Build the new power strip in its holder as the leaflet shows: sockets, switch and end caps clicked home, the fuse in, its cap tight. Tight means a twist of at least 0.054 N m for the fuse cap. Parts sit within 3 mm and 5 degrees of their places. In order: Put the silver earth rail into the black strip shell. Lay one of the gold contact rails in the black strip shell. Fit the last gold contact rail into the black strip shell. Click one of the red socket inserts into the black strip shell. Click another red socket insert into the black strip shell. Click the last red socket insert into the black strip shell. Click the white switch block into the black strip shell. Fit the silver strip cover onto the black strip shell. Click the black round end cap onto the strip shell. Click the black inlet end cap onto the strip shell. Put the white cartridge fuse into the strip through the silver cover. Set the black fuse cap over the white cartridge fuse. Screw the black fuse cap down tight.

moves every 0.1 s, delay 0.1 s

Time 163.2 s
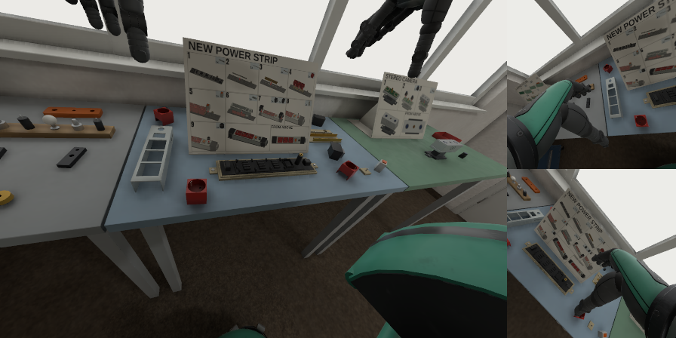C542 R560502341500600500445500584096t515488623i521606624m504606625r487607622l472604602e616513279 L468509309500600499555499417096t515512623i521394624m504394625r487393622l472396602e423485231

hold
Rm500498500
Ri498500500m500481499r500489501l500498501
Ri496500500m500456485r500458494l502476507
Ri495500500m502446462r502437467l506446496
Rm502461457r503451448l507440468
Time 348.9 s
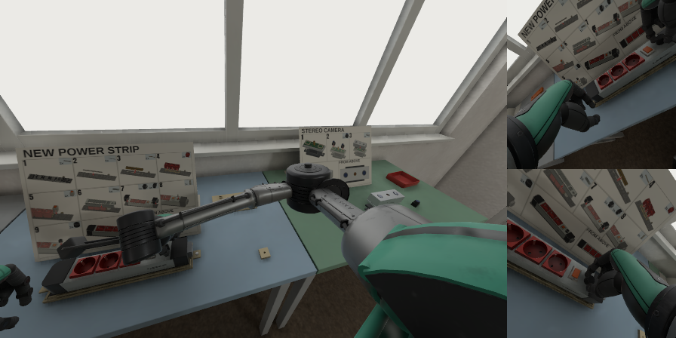C533 R450608316499600501473499596003t508533625i522559626m507544573r490541565l479540558e536558325 L405600278500600500531499405006t515469625i516438626m506457574r490460566l479461560e388548172

Rt508510497i497493498
hold
Rt502499500i498503500
Rt501496499i499505500
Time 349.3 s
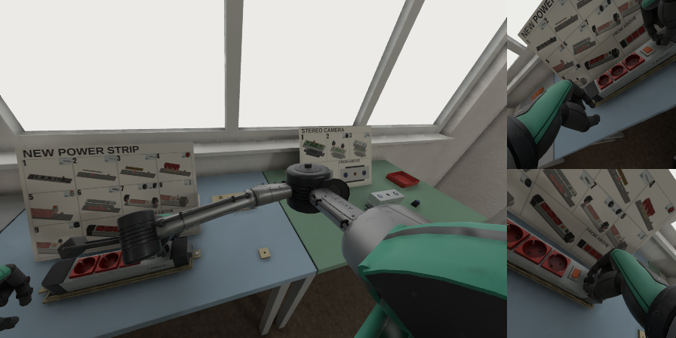C534 R450608316499600501473499596005t516533625i516561626m507544573r490541565l479540558e536558325 L405600278500600499531499405006t515469625i516438626m506457574r490460566l479461560e388548172

Rt499496500i499505500
Rt494497500i504503500
Rt489501500i510499500
Rt486506500i513495500
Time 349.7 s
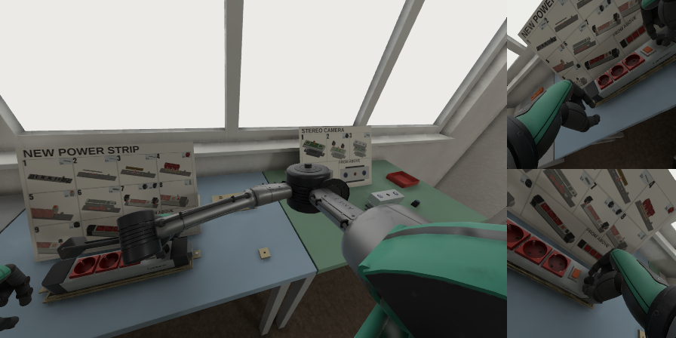C534 R450608316499600501473499596012t512528625i518566626m507544573r490541565l479540558e536558325 L405600278500600499531499405006t515469625i516438626m506457574r490460566l479461560e388548172

Rt490508500i510493500
Rt497508499i503492499
Rt505510499i497491498
Rt508510499i494490498
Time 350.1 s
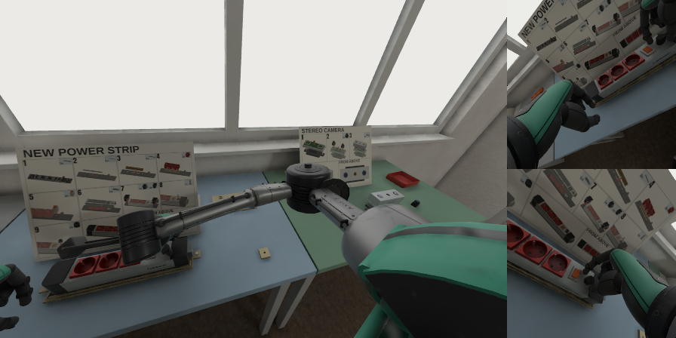C534 R450608316499600501473499596000t501536625i529558625m507544573r490541565l479540558e536558325 L405600278500600500531499405006t515469625i516438626m506457574r490460566l479461560e388548172

R500500500t509506500i495494499
Rt509506499
Rt509506499i497496498
Rt509506498i496496497
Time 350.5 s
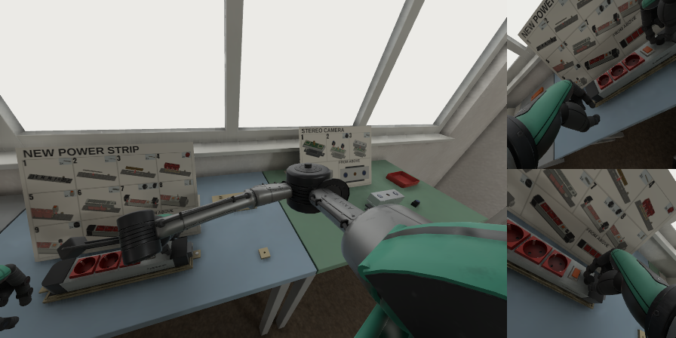C533 R450608316499600501473499596000t504536625i525556626m507544573r490541565l479540558e536558325 L405600278500600500531499405006t515469625i516438626m506457574r490460566l479461560e388548172

Rt510507498i496495497
Rt510508497i495495497
Rt510509497i495493497
Rt509509497i496492498
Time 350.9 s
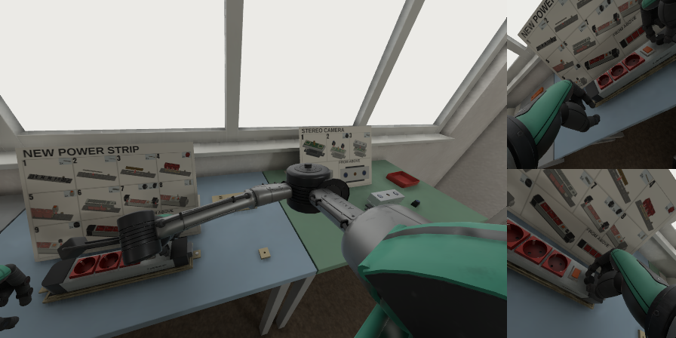C534 R450608316499600501473499596003t509534625i521560625m507544573r490541565l479540558e536558325 L405600278500600499531499405006t515469625i516438626m506457574r490460566l479461560e388548172

Rt507510497
Rt502499499i499501500
Rt501496500i499504500
Rt500495500i499505500
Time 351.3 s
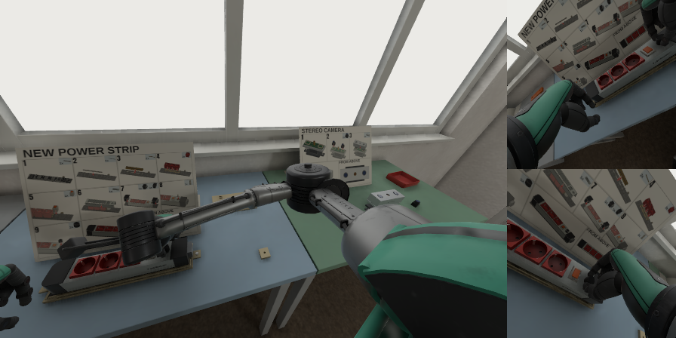C534 R450608316499600501473499596007t516532625i515563626m507544573r490541565l479540558e536558325 L405600278500600499531499405006t515469625i516438626m506457574r490460566l479461560e388548172

Rt497497500i502504500
Rt491500500i508501500
Rt487504500i513496500
Rt487507500i512493500
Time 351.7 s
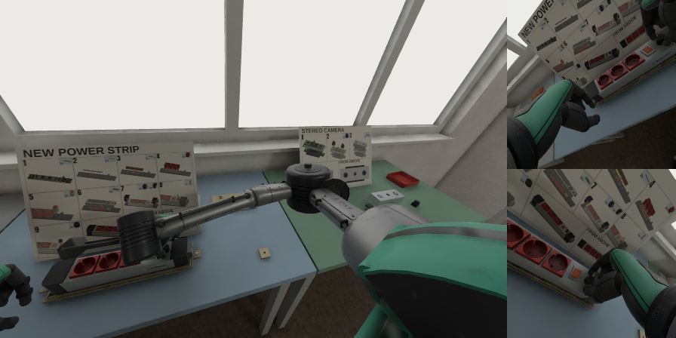C534 R450608316499600501473499596012t512528625i518567626m507544573r490541565l479540558e536558325 L405600278500600500531499405006t515469625i516438626m506457574r490460566l479461560e388548172

Rt494508499i506493499
Rt502509499i499492498
Rt507510499i494490498
Rt508510499i494491498
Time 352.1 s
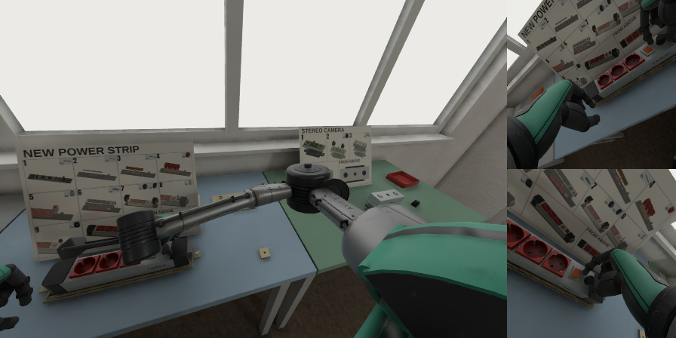C533 R450608316499600501473499596000t501536624i529558625m507544573r490541565l479540558e536558325 L405600278500600500531499405006t515469625i516438626m506457574r490460566l479461560e388548172

Rt509506500i497495499
Rt509506499i497496498
Rt509506499i496496498
Rt509507498
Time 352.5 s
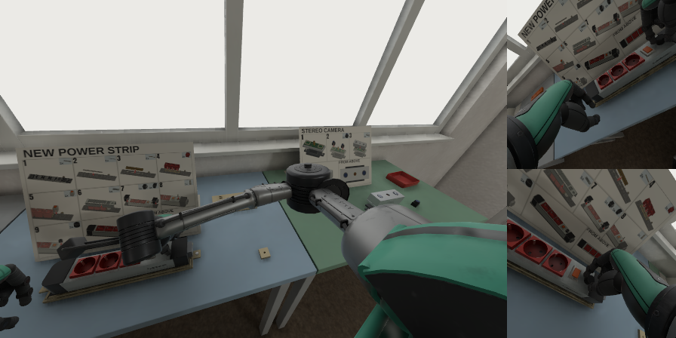C533 R450608316499600501473499596000t505536625i525556625m507544573r490541565l479540558e536558325 L405600278500600500531499405006t515469625i516438626m506457574r490460566l479461560e388548172

Rt510508497i496495497
Rt510508497i495495497
Rt509509497i495494498
Rt507510497
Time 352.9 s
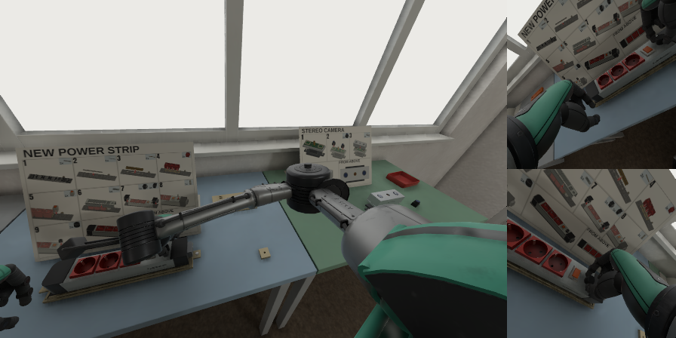C534 R450608316499600501473499596004t511533625i520560625m507544573r490541565l479540558e536558325 L405600278501600499531499405006t515469625i516438626m506457574r490460566l479461560e388548172

Rt505510497i499492498
Rt500497500i498503500
Rt500494500i499506500
Rt498495500i500506500
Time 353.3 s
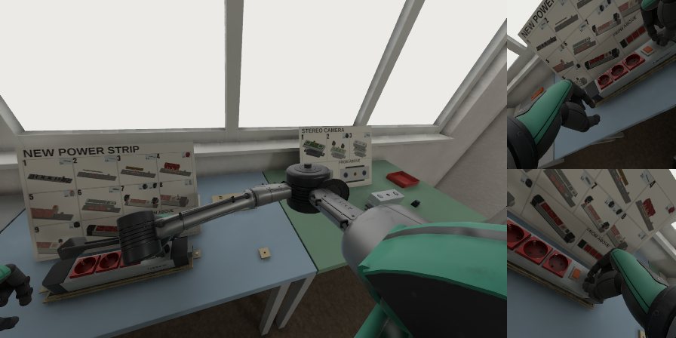C534 R450608316499600501473499596007t517532625i515563626m507544573r490541565l479540558e536558325 L405600278500600499531499405006t515469625i516438626m506457574r490460566l479461560e388548172

Rt493498500i506503500
R500500500t488503500i511498500
Rt486506500i513494500
Rt491508500i508493500
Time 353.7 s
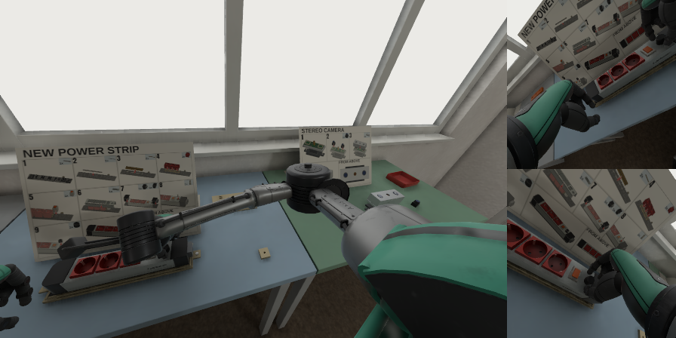C534 R450608316499600501473499596011t509529625i522566626m507544573r490541565l479540558e536558325 L405600278500600499531499405006t515469625i516438626m506457574r490460566l479461560e388548172

Rt498508499i501492499
Rt505510499i496490498
Rt508511498i494490497
Rt509507499i496495498
